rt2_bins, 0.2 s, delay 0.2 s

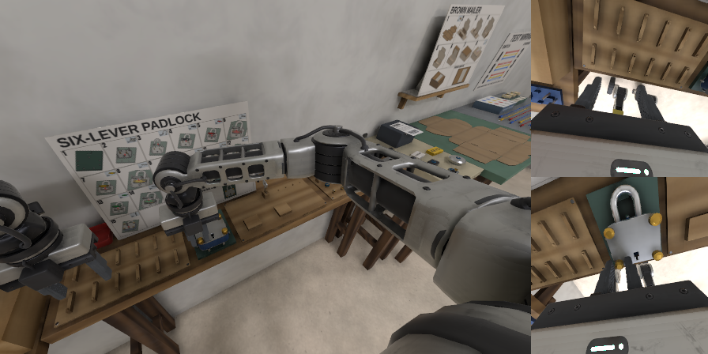R 442 -8 55, 0 0 -100, 0 -100 0, 20. L 412 207 92, 0 0 -100, 6 -100 0, 61. Base. Camera 117 -36 488, 70 -32 -64, -42 -91 0

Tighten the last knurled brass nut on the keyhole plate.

0 128 128 128 128 128 57 255 128 128 128 128 128 128 113 128 128 128
